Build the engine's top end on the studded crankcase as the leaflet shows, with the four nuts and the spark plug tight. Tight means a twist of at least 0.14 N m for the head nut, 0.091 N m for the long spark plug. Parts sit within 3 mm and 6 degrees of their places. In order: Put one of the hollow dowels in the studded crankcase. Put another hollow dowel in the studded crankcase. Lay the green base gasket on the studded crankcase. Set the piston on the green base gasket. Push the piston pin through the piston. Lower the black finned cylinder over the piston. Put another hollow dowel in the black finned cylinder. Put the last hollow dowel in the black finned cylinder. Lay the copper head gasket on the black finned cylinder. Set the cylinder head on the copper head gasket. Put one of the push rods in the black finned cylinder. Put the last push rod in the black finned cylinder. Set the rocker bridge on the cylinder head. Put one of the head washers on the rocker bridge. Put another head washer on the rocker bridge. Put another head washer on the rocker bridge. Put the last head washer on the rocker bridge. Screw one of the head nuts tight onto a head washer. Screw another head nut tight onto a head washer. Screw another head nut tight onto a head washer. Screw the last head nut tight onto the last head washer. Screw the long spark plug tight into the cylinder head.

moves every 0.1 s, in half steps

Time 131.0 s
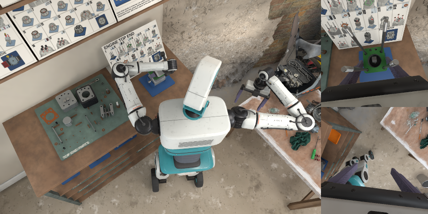C563 R640826416492598480592500461128e684773364 L503839482470586542581500558087e455764430

L501508502
L500512502
L500512500
L500512500
L500510500
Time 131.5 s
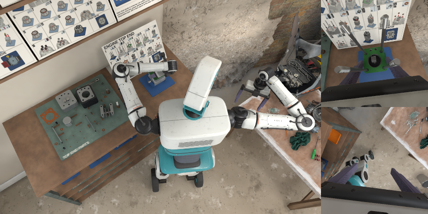C563 R640826416492598480592500461128e684773364 L503841482470586542581500558087e455765431

L500500500
L500500500500500498500
hold
hold
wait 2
L500500500500500500514
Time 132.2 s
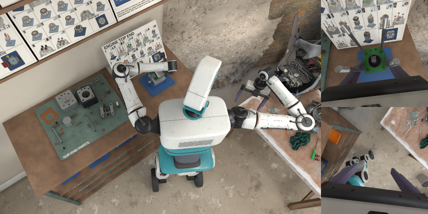C563 R640826416492598480592500461128e684773364 L503841482470586542581499558087e455765431

L500498500500500500509
hold
L500494500
L500484500
L500476500
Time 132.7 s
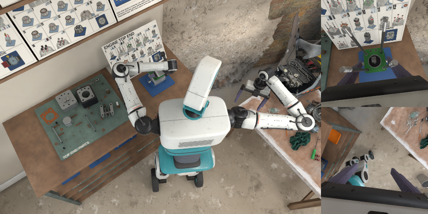C563 R640826416492598480592500461128e684773364 L503838482470586542581499558096e455764430

L500474500
L502478500
L500486502
L500496500
hold
hold
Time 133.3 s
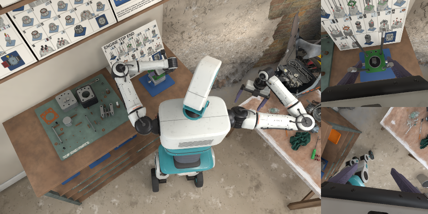C563 R640826416492598480592500461128e684773364 L503834482470586542581499558096e455762430

L500472500
L500440500
L498418500
L499412498
L500410500
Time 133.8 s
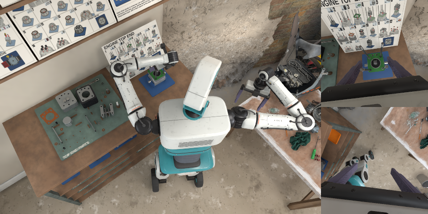C563 R640826416492598480592500461128e685773364 L503818482470586542581499558096e454755427

L500412500
L499414498e505456481
L489420493
L460442480503496497500
L430470466506490491500
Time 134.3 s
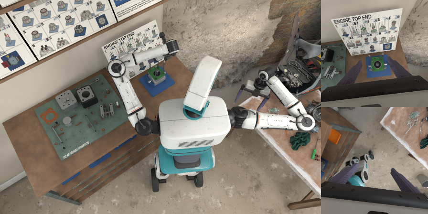C563 R640826416492598480592500461128e685773364 L500797480471586543581498559096e452746421

L412494455509488490500
L409508450509488490492
L410516448506488491500
L408520448504488493480
L406522447502488492500
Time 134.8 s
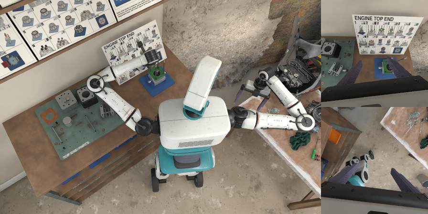C563 R640826416492598480592500461128e684773364 L475799467474585546573486567096e428754402

L406524449501488494472
L407524450501488494500e445548408
L407524450501488496500e454548404
L408526448499488496500e464552404
L408530448495488495500
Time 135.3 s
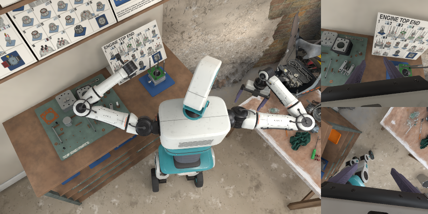C563 R640826416492598480592500461128e684773364 L450805453475586545565480574068e413768376

L408530448495488497500
L408528446495488497500
L411528445493486494500
L408530446491486494500
L408532446489488493500
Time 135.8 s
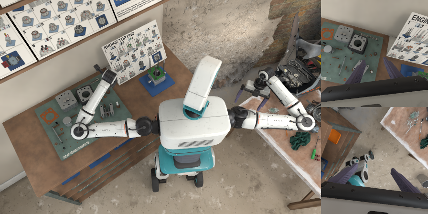C563 R640826416492598480592500461128e684773364 L425814438475589537555482582068e411782353

L409534444487488493500e512538445
L411536445487486493500e511534455
L412536447488486491500e511526464
L414536447488486491500e510518469
L416536448486486490500e508510477
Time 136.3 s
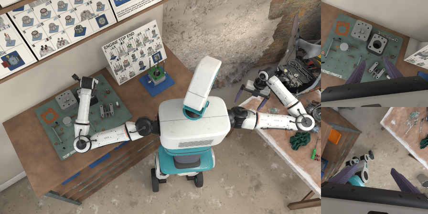C563 R640826416492598480592500461128e685773364 L400823424480595524543487589068e414790341

L414538447486486488500e505506487
L412538447486486488500
L415538446486486488500
L418536448487488486500
L422536451487488486500
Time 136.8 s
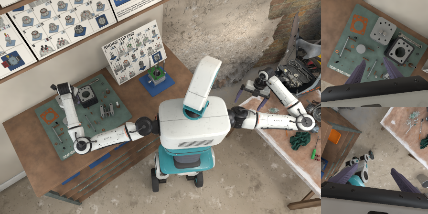C563 R640826416492598480592500461128e684773364 L377834409491599509530494595068e414790339

L425534454489488487500
L439530464490490489500
L456528477493492494500
L474530489497496497500
L485534494e498506508
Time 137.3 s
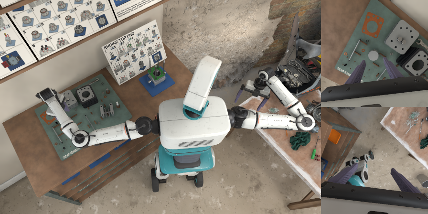C563 R640826416492598480592500461128e684773364 L363843400501600501522498598068e412786345

L492536498500500502500
L498534500
L500522498
hold
hold
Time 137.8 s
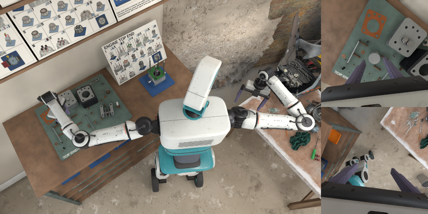C563 R640826416492598480592500461128e684773364 L362849399500600501522499598068e413787345

hold
L498516501
L495532503
L497536503
L500528502
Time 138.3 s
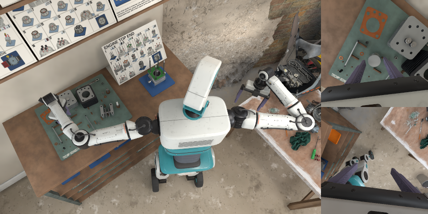C563 R640826416492598480592500461128e685773364 L361856400500600501522499598068e413787345

L500520502
L498514500
hold
L500502500
L502500500500500500460
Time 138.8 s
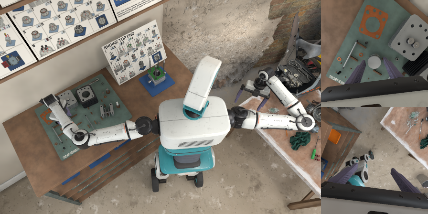C563 R640826416492598480592500461128e685773364 L361858400500600501522499598068e413787346

L502500500500500500460
L500500500500500500460
hold
L500500500500500500460
L500500500500500500490
L500500500500500500490
L500500500500500500490
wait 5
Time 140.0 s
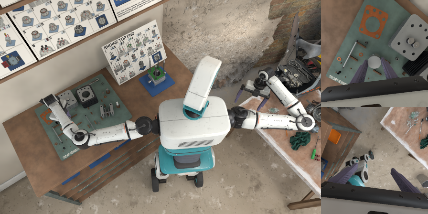C563 R640826416492598480592500461128e685773364 L361858400500600501522499598050e413787345

L500470498
L502438499
L503416503
L508410508
L525416517500498502500
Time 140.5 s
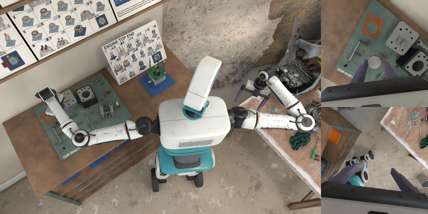C563 R640826416492598480592500461128e685773364 L363839401499600502522498598050e412786346

L547428524501494504500e500504500
L572444533503492505500e502510492
L591460541503490505500e501510494
L598470543503490505500
L598472543505490503500
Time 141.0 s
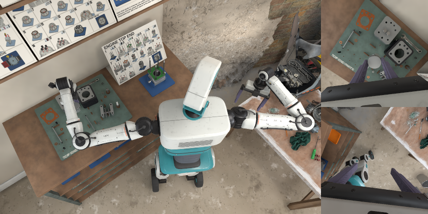C563 R640826416492598480592500461128e685774365 L385826411492600504514497599050e413788344

L598476545506490501500
L597478547506490500500
L599478548506488500500
L601476548506488500500
L601474550507490498500
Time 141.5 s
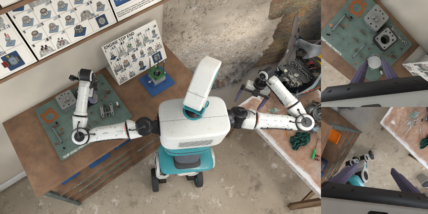C563 R640826416492598480592500461128e685773365 L411820423489599509503491600050e412784349

L600472552507490496500
L598472552505490495500
L598470552505490495500e500462564
L596470553503488495500e503452571
L595468557503488495500e509448579
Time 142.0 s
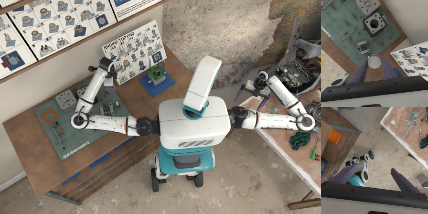C563 R640826416492598480592500461128e684773364 L437811437491599512493487599050e411775366

L594470561502490492500e516448582
L592470560502490492500
L590466560501488494500
L588466559500490494500
L586466561498490493500
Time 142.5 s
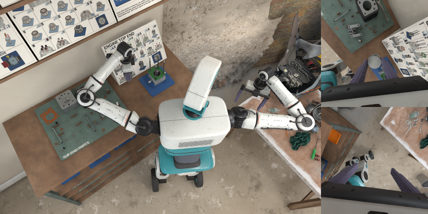C563 R640826416492598480592500461128e684773364 L462803453495599511482488598050e419761390

L585466563498490493500
L587468563497490495500e563456578
L588470561495490495500e571450569
L586470561495490497500e579448561
L584472560495490497500e589448557
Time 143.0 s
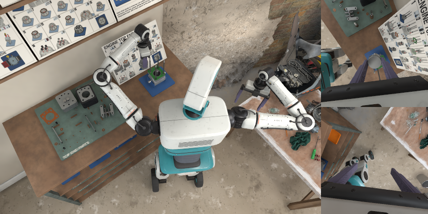C563 R640826416492598480592500461128e685773364 L486794470498600505472495596050e438748411

L582472560494490499500e596456553
L577472556496490499500e596472551
L562480547498492500500e580488541
L545492534498494500500e561498530
L524510520e529504518
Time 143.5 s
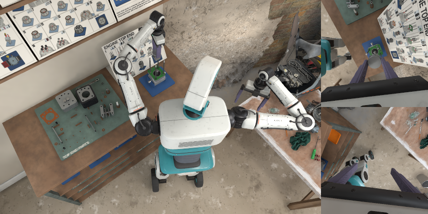C563 R640826416492598480592500461128e685773364 L503790482499600500465499594050e461741423

L509522506
L502518500
hold
hold
hold
L498524500
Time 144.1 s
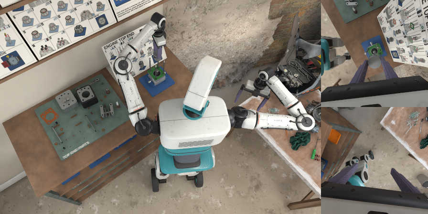C563 R640826416492598480592500461128e684773364 L504793483499600501465499594050e461743424

L499550498
L498562500
L498560500
L498560500
L498560500
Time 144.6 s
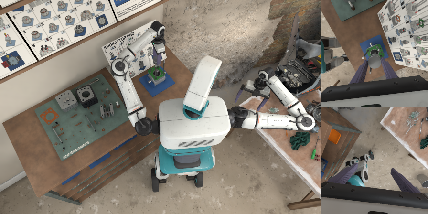C563 R640826416492598480592500461128e684773364 L504808482499600501465499593050e456748425

L498560500
L498558500
L500554498
L500544498
L500524498
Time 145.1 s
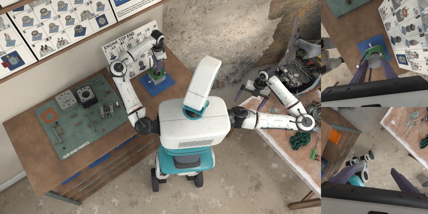C563 R640826416492598480592500461128e684773364 L503823482499600501465499594050e454755426

L500506500
hold
hold
L500502500
L500506500
L500508500
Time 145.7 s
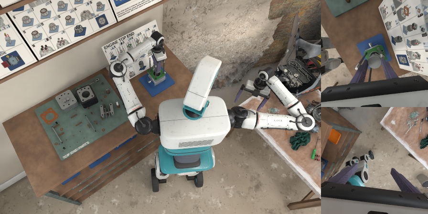C563 R640826416492598480592500461128e684773364 L503825482499600501465499594050e453755427

L500510500
L500510500
L500510500
L500510500
L500510500
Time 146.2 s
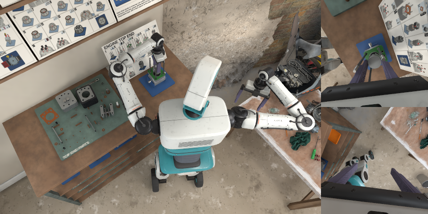C563 R640826416492598480592500461128e684773364 L503827482499600501465499594050e453757427

L500500500
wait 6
L500498500
L501498502500500498500
L503500505
L501504502
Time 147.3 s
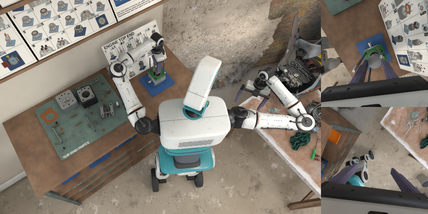C563 R640826416492598480592500461128e684773364 L504827483500600501465499594050e453757427

L502508500
L500512500
L500500500
hold
hold
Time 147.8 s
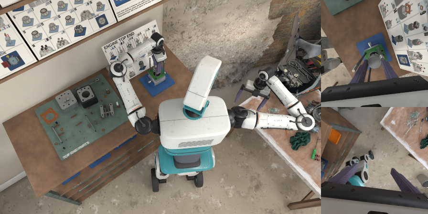C563 R640826416492598480592500461128e684773364 L504827483500600501465499594050e453757427

hold
hold
hold
L500498498
L500496498
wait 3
L500502500
L500506500
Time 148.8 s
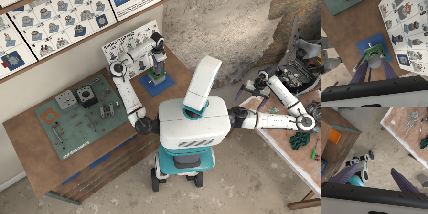C563 R640826416492598480592500461128e684773364 L504827482500600501465499594050e453757427

L500510500
L500512500
L500512500
L500510500
L500508500
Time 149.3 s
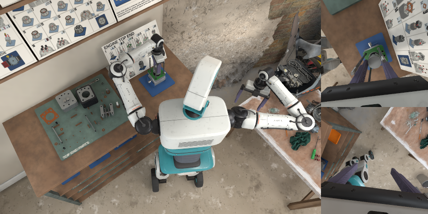C563 R640826416492598480592500461128e684773364 L504830482500600501465499594050e453758427

L500510500
L500510500
L500508500
L500508500
L500510500
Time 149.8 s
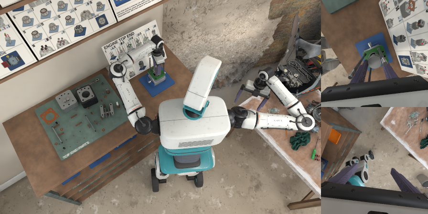C563 R640826416492598480592500461128e684773364 L504833482500600501465499594050e452759427

L500510500
L500500500
hold
hold
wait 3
L502500500500500500514
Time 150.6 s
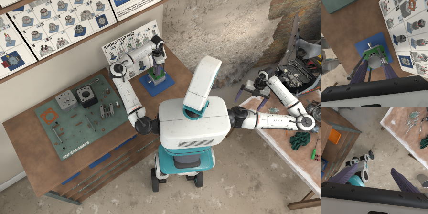C563 R640826416492598480592500461128e684773364 L504833482500600501465499594050e452759428

L502498500500500500510
L500498500
L500494500
L498486500
L500476500
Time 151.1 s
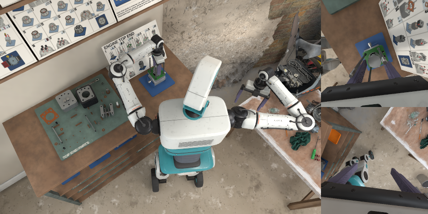C563 R640826416492598480592500461128e684773364 L504831482500600501465499594060e453759427

L500472500
L500476500
L500488500
hold
hold
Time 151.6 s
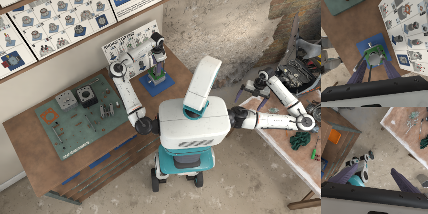C563 R640826416492598480592500461128e684773364 L504827482500600501465499594060e453757427

L500470500
L500440500
L500420500
L498414500
L497412497
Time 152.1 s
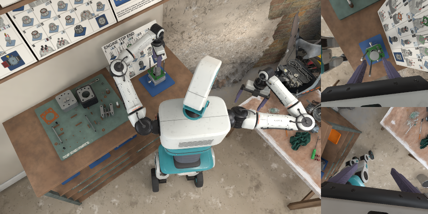C563 R640826416492598480592500461128e684773364 L503808482500600501465499594060e455750425

L492418492500502502500
L463442476499504506500
L434470461497506512500
L414498449498508516500e448480454
L407518444498510518484e444480445
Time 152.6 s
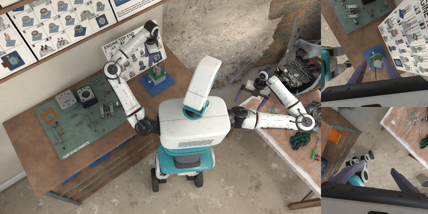C563 R640826416492598480592500461128e684773364 L488799473490600501470496595060e449744418

L406532446496510517500
L407540452496508517467
L407548458495508519500
L409552461495508519466
L411556467494508517500
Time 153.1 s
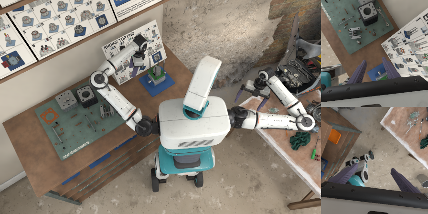C563 R640826416492598480592500461128e684773364 L463811461474597499479495598060e434747406

L409558475494508517500
L407558483496510517500e468526473
L407556491496510517500e471524474
L407556493496508517500e476528480
L409558494496506516500e478528480
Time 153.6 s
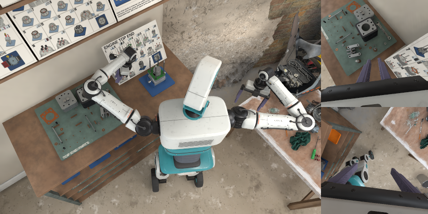C563 R640826416492598480592500461128e684773364 L437827457459591497487498599026e425755399

L413558495497506514500
L420552496497506514500
L437544496497506512500
L455538499498504510500
L475536500e492530500
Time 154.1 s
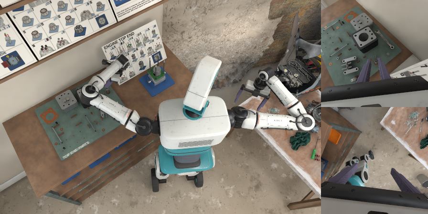C563 R640826416492598480592500461128e684773364 L420840457450587496492500600026e421762395

L487536501
L494536500
L498532501
L500520502
hold
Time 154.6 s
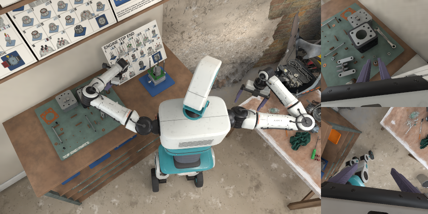C563 R640826416492598480592500461128e684773364 L418848457450587496492500600026e420767396

hold
hold
L500516502
L497532503
L497536503e499522506
L500530502e497526503
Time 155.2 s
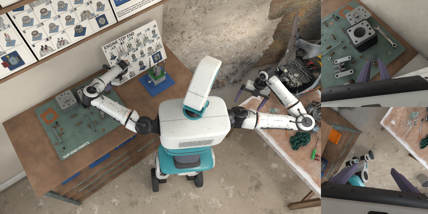C563 R640826416492598480592500461128e684773364 L418853458450587496492500600026e420770398

L500522500e499518504
L500514500e500508502
hold
hold
hold
L500500500500500500474
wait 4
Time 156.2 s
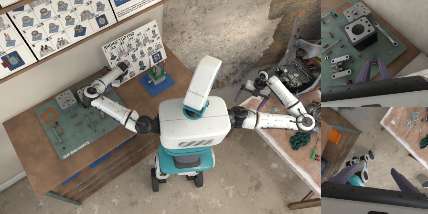C563 R640826416492598480592500461128e684772364 L418856457450587496492500600026e420772398

hold
hold
hold
hold
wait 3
L500470500
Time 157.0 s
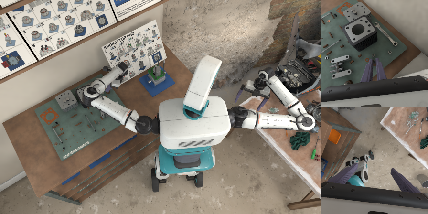C563 R640826416492598480592500461128e684772364 L418856457450587496492500600012e420772398

L502436499
L506418500
L512418501500500500500
L522438503506498491500e498474483
L532462506513494481500e493488478
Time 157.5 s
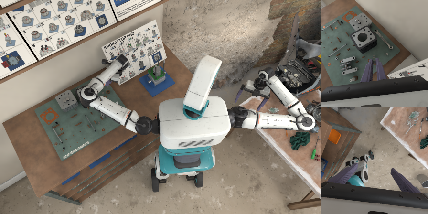C563 R640826416492598480592500461128e684773364 L421838458453588499492497600012e419766394

L537482507517492475500e487502470
L541492508519492472500e486508467
L545496509520492470500e486508466
L549496510520492470500
L551498511520492470500
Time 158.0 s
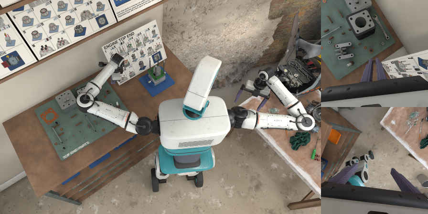C563 R640826416492598480592500461128e684773364 L433835460476596512482483597012e415768386

L551498511520492470500
L551498511518494468500
L553496511517494467500
L553496509515492467500
L551498509513492466500
